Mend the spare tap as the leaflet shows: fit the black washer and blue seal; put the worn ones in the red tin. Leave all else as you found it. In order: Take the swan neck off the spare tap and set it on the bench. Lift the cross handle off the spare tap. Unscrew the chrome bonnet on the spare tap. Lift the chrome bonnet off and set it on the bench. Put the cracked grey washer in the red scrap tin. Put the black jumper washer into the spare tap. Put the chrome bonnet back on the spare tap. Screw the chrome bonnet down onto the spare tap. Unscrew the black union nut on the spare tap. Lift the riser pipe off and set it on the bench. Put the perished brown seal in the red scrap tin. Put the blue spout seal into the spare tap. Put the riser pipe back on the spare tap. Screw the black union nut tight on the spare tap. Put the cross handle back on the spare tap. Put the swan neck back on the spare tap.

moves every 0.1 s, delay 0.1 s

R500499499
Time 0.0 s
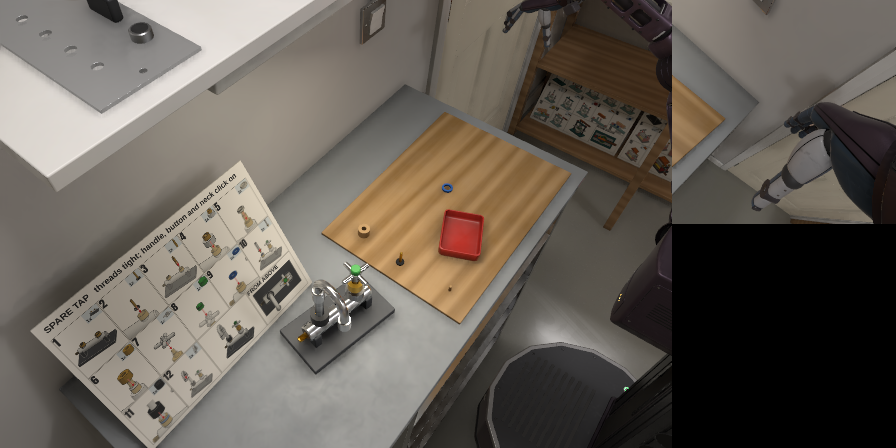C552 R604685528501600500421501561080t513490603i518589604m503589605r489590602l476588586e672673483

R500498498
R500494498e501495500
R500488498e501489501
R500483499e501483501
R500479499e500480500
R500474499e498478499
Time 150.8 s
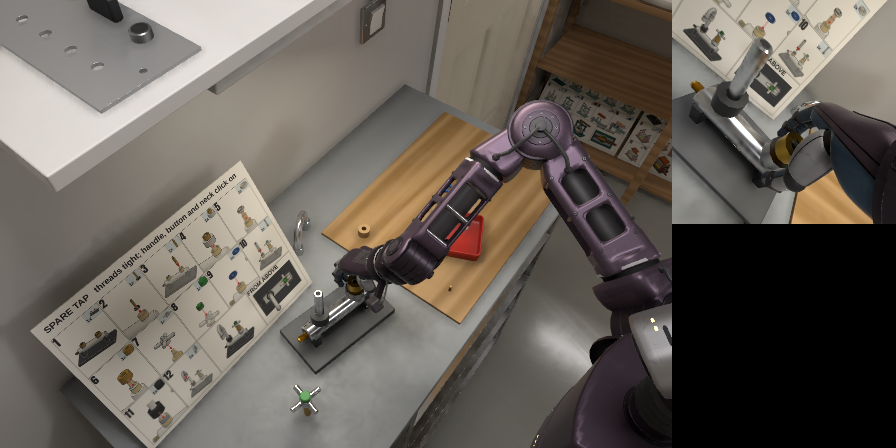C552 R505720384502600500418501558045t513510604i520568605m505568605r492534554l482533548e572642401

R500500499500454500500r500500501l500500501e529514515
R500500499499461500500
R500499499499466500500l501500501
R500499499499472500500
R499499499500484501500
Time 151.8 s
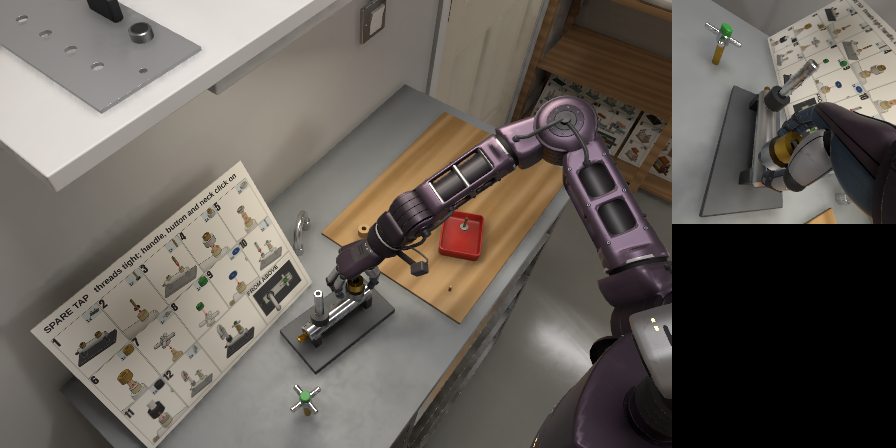C552 R504720384501600501402501478044t513510604i520568605m505568605r492534556l482533550e584646408

R500500499500501500500t500509500i500492500m500492500
R500499498500502500500t500512500i500488500m500488500
R500499498500503500500t500512500i500489500m500489500e501503501
R500500498500504500500t500503499i499499499m500500499e503506503
R501500498500508500500t502515496i499494498m500496497r500500498l500500499e505508504
R502501498501520499500t503526492i498489497m500491496l500500498e503516505
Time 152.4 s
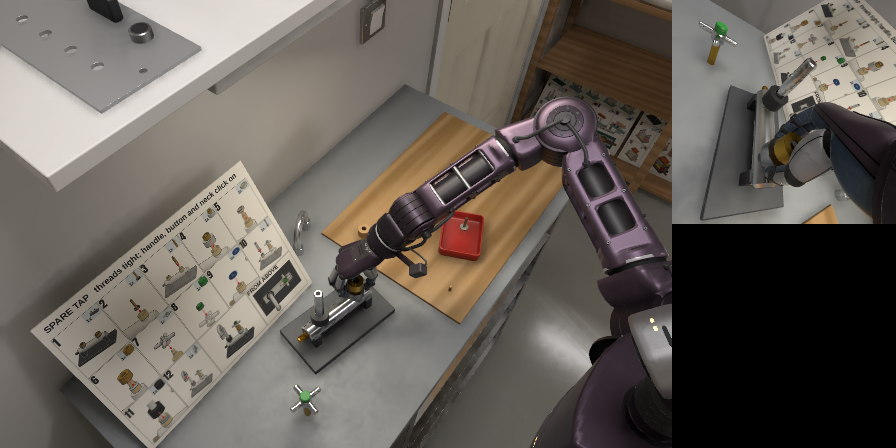C552 R504720384501600500402501482031t512517605i520561606m505560606r492534556l482533550e584647408

R501500498501533499500t504527491i498486497m500488496r500500497e499522505
R500499499500542500500t505528491i498483496m500485495l501500498
R499499498500549501500r500500498l501500498
R499499498501554500500t505527490r500500498e464490485
R499499498501556500500t505528490r500500498l500500498e452471471
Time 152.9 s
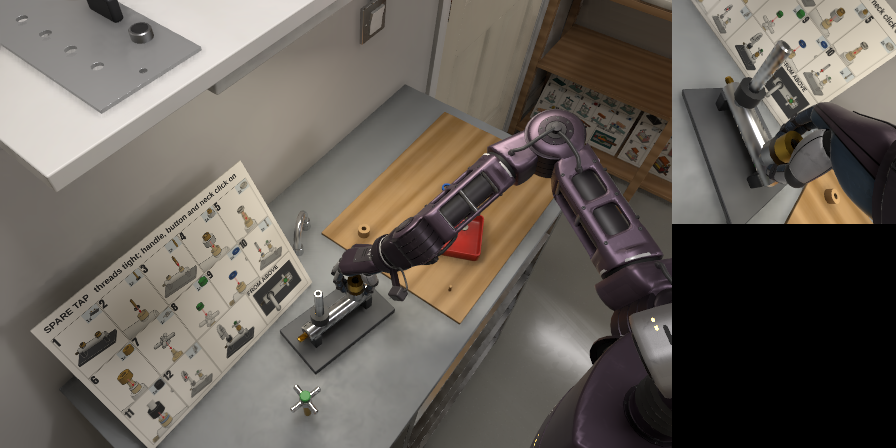C552 R505721384502600499409502542028t511519604i520561605m505560605r492534552l483533547e580655409

R499499498501557500500e447460459
R500499498501558499500r500500498l500500498e448461450
R500499499501558499500e454469448
R500499500501558499500e460482451
R499498499501549500500t506529490m499487496r500501498l500501499e470493462
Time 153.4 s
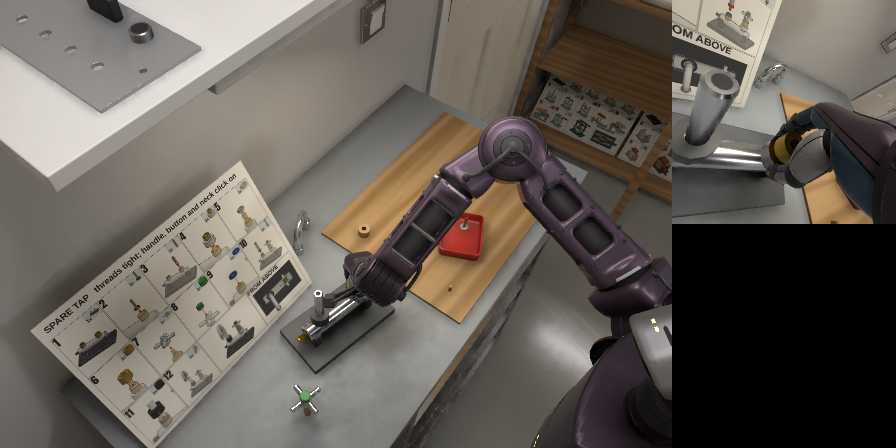C552 R506721384501600498490502599028t511519604i520560605m506559605r492533549l482533544e556638388

R499498499501527500500
R500499500500508500500
R500499500
Rt507530489r499501499l500501499
Rt504519495i499491498m500492498r500501500l500501500
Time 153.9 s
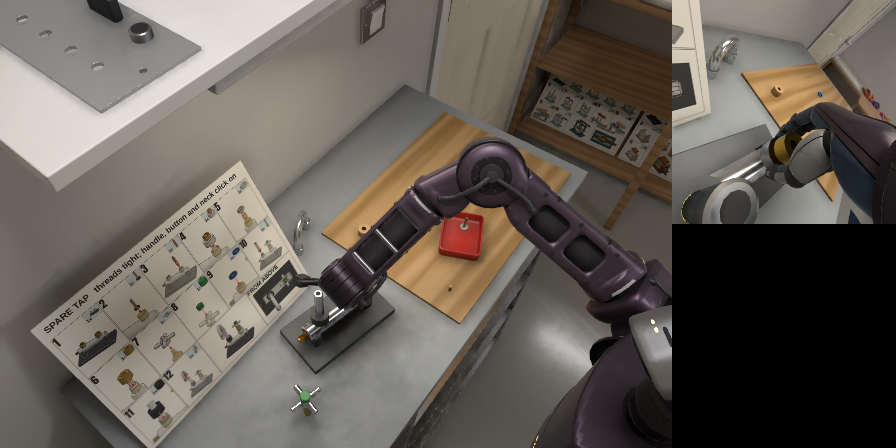C552 R506720383500600499534501594028t512518604i520560605m505559605r492534548l482534543e549637379

R499499499500498500500t500503500i500498500m500499500r500500501l500500501
R499500499500490500500t499498500i500502500m500502500r500499500l500499501
R499500500500473500500t500496500i500503500m500504500l500499500
R500500499500459499500t500492500i500507500m500508500r500500501l500499501
R501500498500453499500t501492500m500509500r500500503l501499503e526498527
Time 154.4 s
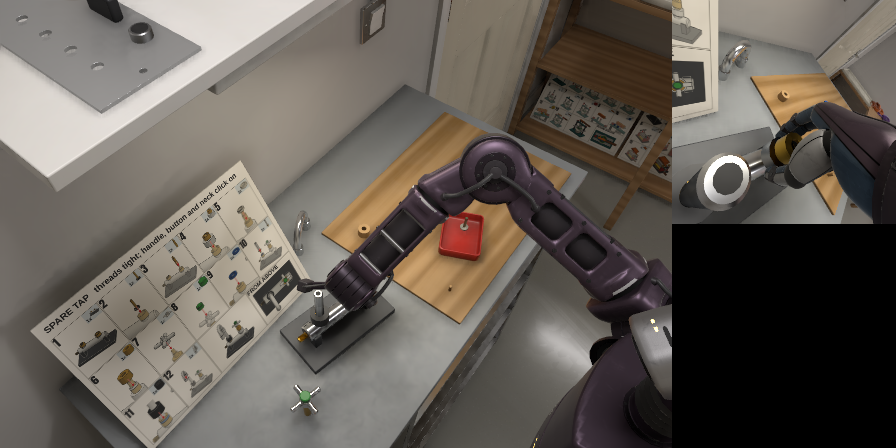C552 R505721384500600499516501599034t512515605i520562606m505562605r492534548l482534544e551635380

R501499498500453500500t501496500m501504500r500499503e532506536
R501500499499453501500t501500500i500501500r500500505l500500502e537515540
R501500499499452501500t500502500l500500501e543523542
R501500499500452500500l500500501e544527538
R500500499500452500500r500500502l500500501e541524530
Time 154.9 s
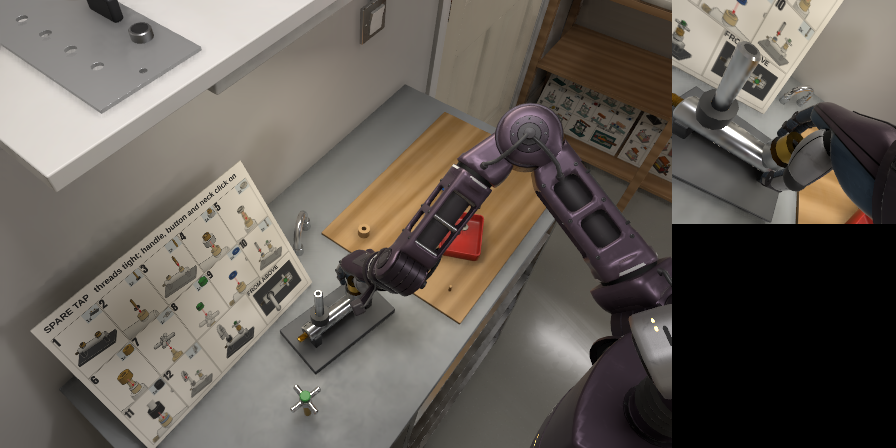C552 R505721384501600499435501576045t513510605i520568606m506568605r492534553l482533547e568640398

R500500499500452500500l500500501e536519522
R500499500500455501500l500500501e530516516
R500500499499460500500l500500501
R500500499499465500500l500500501
R499499500499474501500l500500501
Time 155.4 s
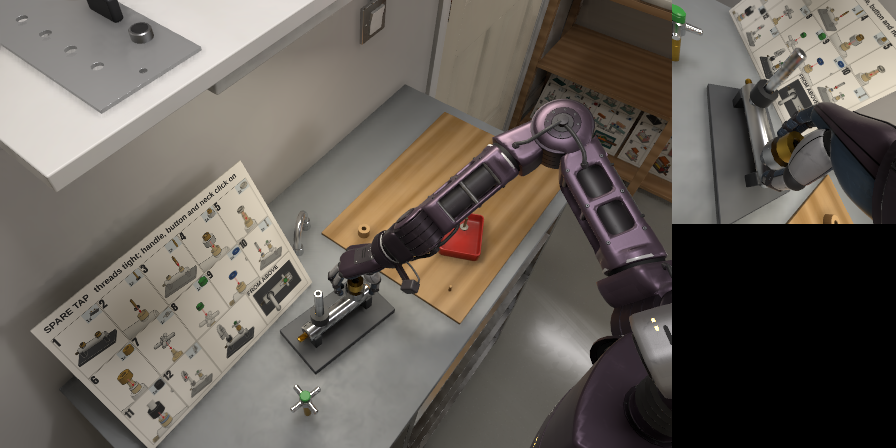C552 R505721383502600501400502503045t513511605i520568606m506568605r492534555l482533548e583648408

R499499500500486501500
Rl501500501
hold
hold
R500499499500502500500t500510500i500489500m500489500
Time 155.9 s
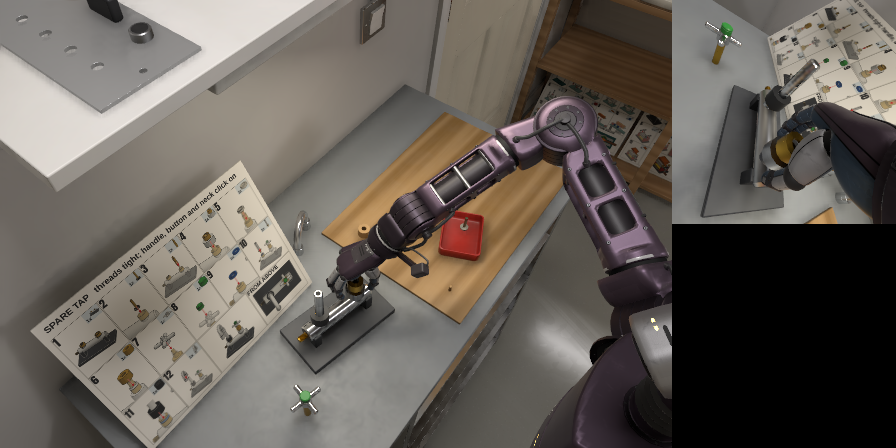C552 R504721383501600501402501479045t513511605i520568606m506568605r492534555l482533550e584647408

R500499499500503500500t500512500i500488500m500488500e502504502
R500499498500504500500t500511500m500489500e503507503
R501500498500506500500t500501499i499496499m500498499e503508503
R502501498500518499500t502512497i499492498m499494497r500500499l500500499e504515505
R501501499500532499500t503524493i498487496m499488495r500500497l500500498e499523505
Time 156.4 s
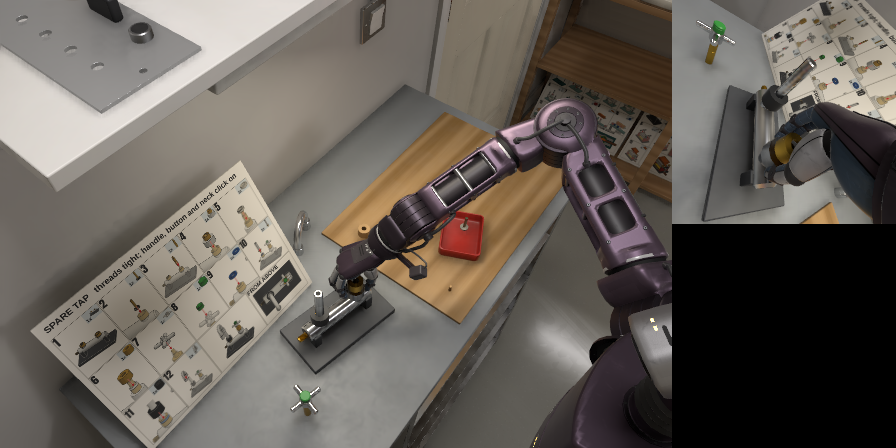C552 R504720383501600501401501485031t512517605i521561606m506561607r492534555l483533550e585649409

R501499499500542500500t505530490i498482495m499484494
R501499499501549501500l500500498
R500499498501554500500r500500498l500500498e463492485
R500499498500557500500r500500498e453472473
R500499498501557500500r500500498l500500498e448462461
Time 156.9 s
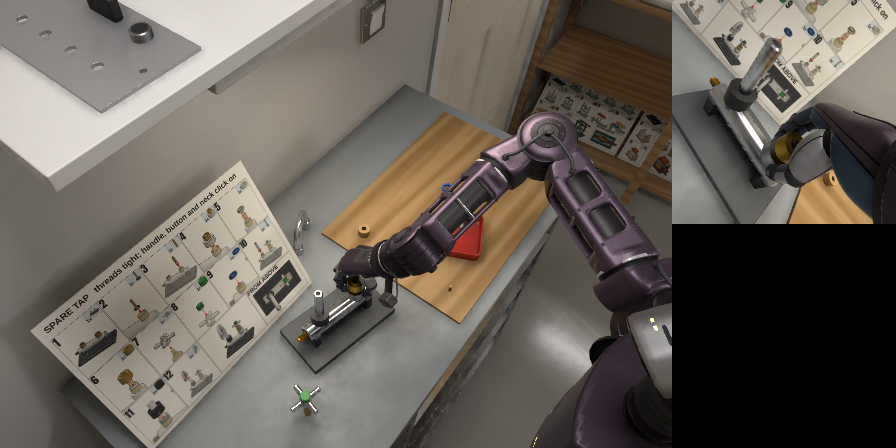C552 R505721384501600499418502558028t512519605i521560606m505560605r492534552l482533547e577654407

R500499498501557499500e449462453
R501499499501557499500i497483495r500500498l500501498e453467448
R501499500501558499500e458477448
R500499499501551499500e468489457
R500499499501530500500t504529489m500487495r500501499l500501499
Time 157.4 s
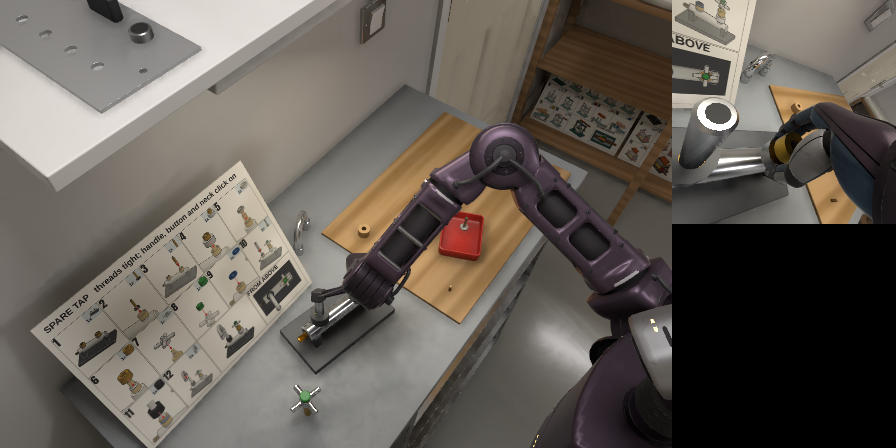C552 R506721384501600498509501600028t512518605i521560606m505559605r492534549l482534544e553637384

hold
hold
Rr499501499
Rt503520495i498489497m500491497r500501499
R500499499500498500500t501505499i500497499m500498499r500499500
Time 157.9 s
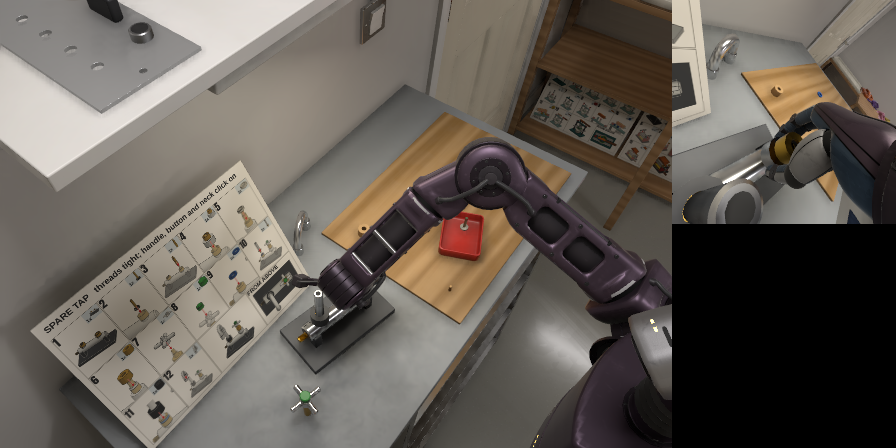C552 R506721383500600499534501594028t512518604i521560606m505559605r492535548l482535543e548637378

R500499499500492500500t500498500i500501500m500501500r500499501
R500500499500475500500t500497500i500504500m500503500
R500500499500459500500t500494500i500506500m500506500r500500501l500500501
R502500499500453500500t500493500i500508500m500509500r500500503l500498502e527497527
R502499499500453500500t500496500i499504500m500506500l500499502e532505536
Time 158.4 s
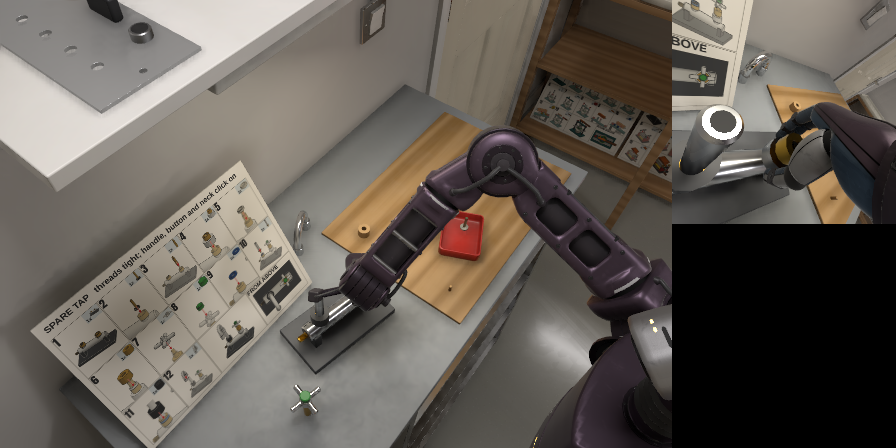C552 R505721384501600499492501600039t512513605i521565606m505565605r492534549l482535544e552634381

R501500499499452500500m500502500l501499504e537513540
R500500498499452500500t500501500m500499500r500501503e542526544
R500500499500452501500r500500503l500500503e545530541
R500499500500453501500r500500503e543526532
R500500499500453500500l500500501e537520523
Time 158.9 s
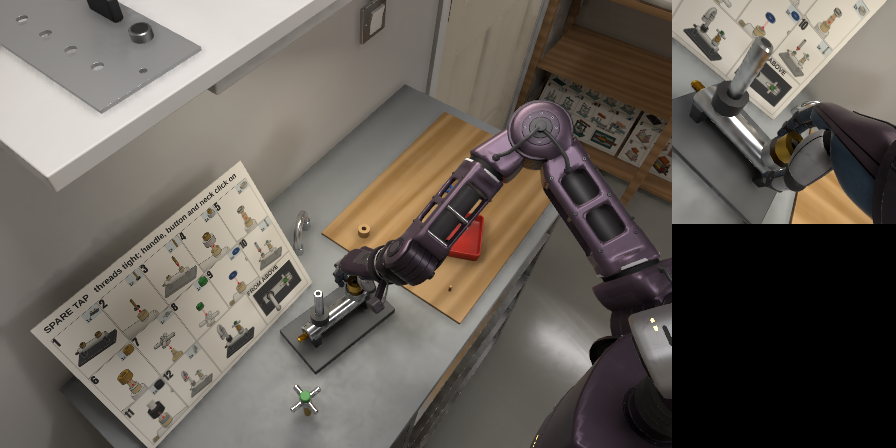C552 R505721384501600500418501557045t512511605i520568606m505568605r492534554l482534548e572642401

R499499499499455500500e529512515
R500500499499460500500r500500501
R500500499499465500500l500499501
R499499499499472501500
R498498500500485501500
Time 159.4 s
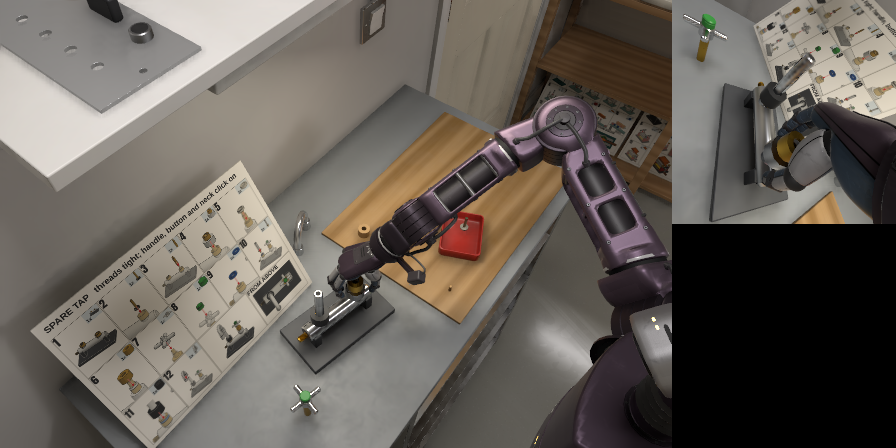C552 R505721383502600501401502487044t512511605i520568606m505568605r492534555l482533550e583646408

hold
R500500499500499500500
hold
hold
R500499499500502500500t501508500i500492500m500491500
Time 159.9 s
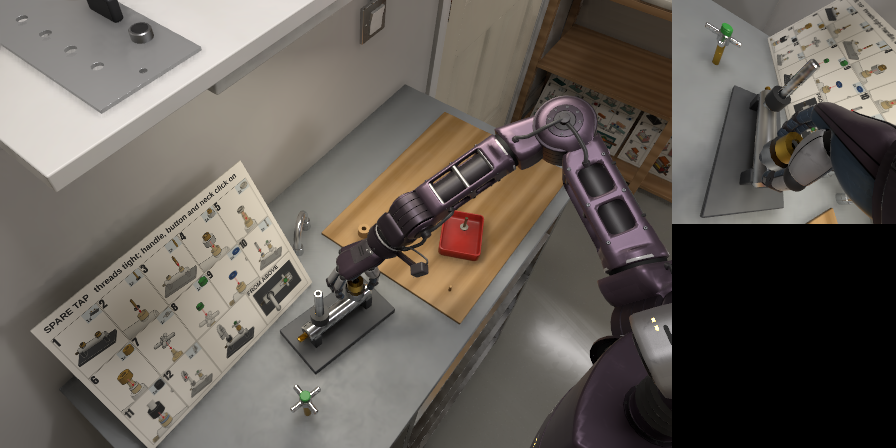C552 R504721383501600500402501478044t512511605i520568606m505568605r492534555l482533550e584646408

R500499499500503500500t501512500i500488500m500488500e502502501
R501499498500504500500t500512500i500488500m500489500e503505502
R501500498500506500500t500505499i500497499m500498499e503507503
R502501498500518499500t502516495i499493497m500493496r500500498l500501498e503514505
R502501498501531499500t504527491i498487496m499488494l501500498e501522506
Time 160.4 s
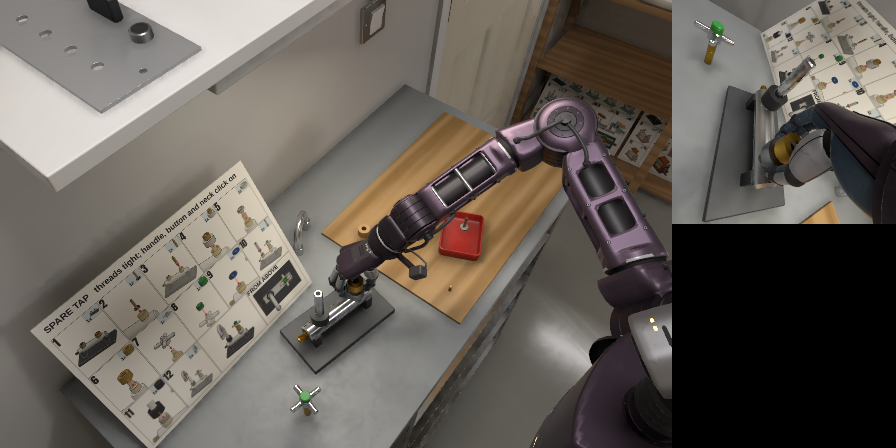C552 R504721383501600500401501487031t511517605i520561606m506561606r492534555l482533550e585648408

R500500499501540500500t505527491i498485496m499485494r500500497l501500498
R500499499500548501500l501500498
R500499498500554501500r500500498e466497487
R499499498501556500500r500500498l500500498e454482476
R499500498501556499500r500500498l500500498e448468464
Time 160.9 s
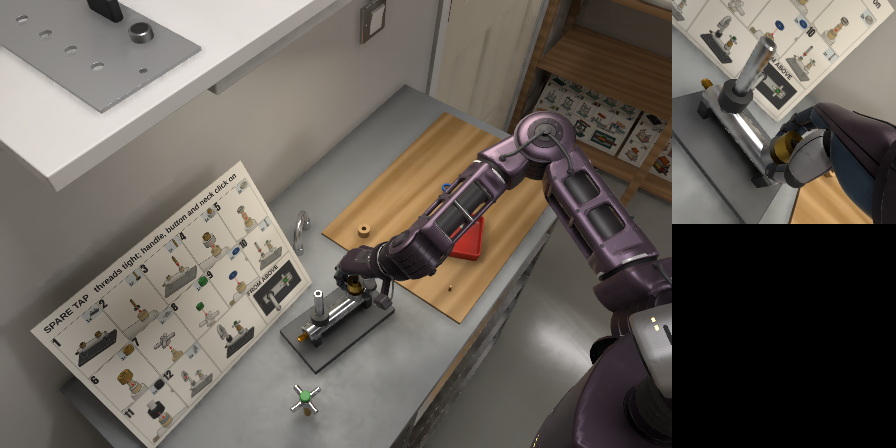C552 R505721384501600499424501565029t513519604i520561605m505560605r492534552l483533547e577654407

R500500498501557499500e449463455
R500499499501557499500m500487496r500500498l500501498e452466448
R500499499501558499500e457473446
R500499499501552500500e467487456
R500499499501532500500r499501498l500501499
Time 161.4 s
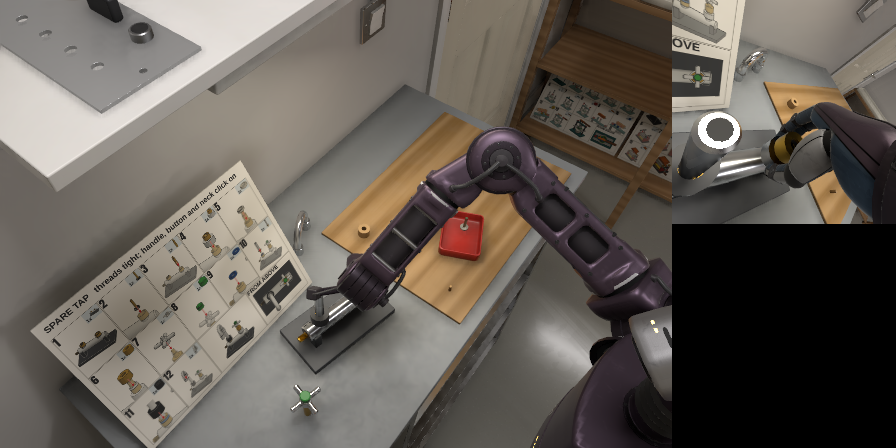C552 R506721383500600499516501599029t513519604i520561605m505560605r492534549l482534544e553638385

R500499499500512500500
hold
hold
R500499500500498500500t502519495i499490498m500491497r500501500
R500500500500494500500t500506499i500497499m500497499r500501500
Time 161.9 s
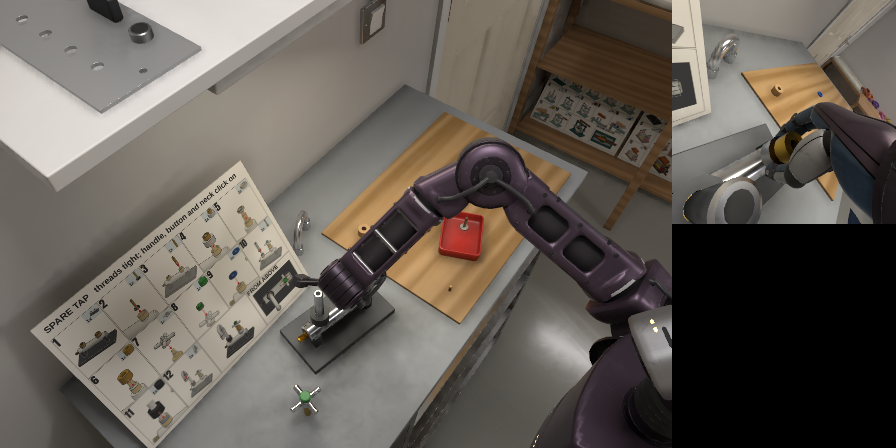C552 R506721383500600499534501594029t513519604i520561605m505560605r491535547l482535543e549637379

R500500500501478500500t500499500i500501500m500501500r500499500e507490502
R500500500501462500500t500497500i500504500m500504500r500499500
R501500499500454499500t500495500i500506500m500506500e524495524
R501500498499452499500t500493500i500507500m500508500r500500502l500499503e532507537
R500500499499452500500t500495500i500503500m500504500r500499505e536513540
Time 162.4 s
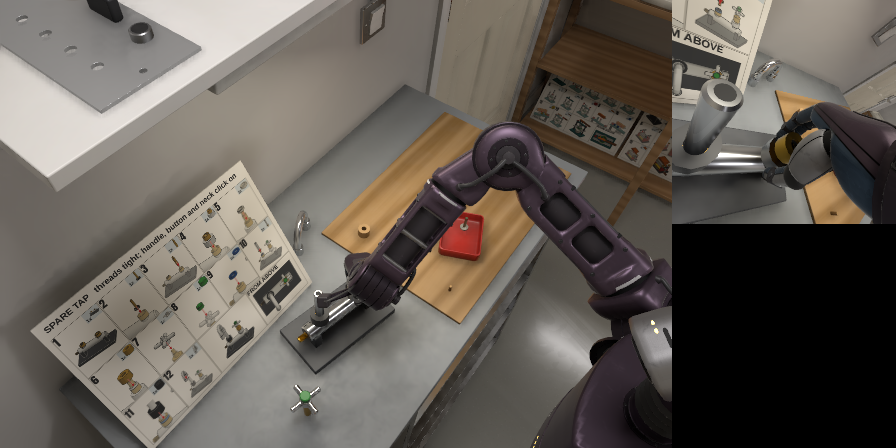C552 R505721384501600500478501598039t513513605i520566605m505565605r491534548l482535543e555634383

R500500498499452501500t500498500r500500504l501498503e541524543
R500499498500453501500r500500502l500499504e544529541
R501499499500453501500t500501500r500500502e542526532
R501500499500453500500r500499502e537518523
R500500499499453500500r500500502l501500501e532515517
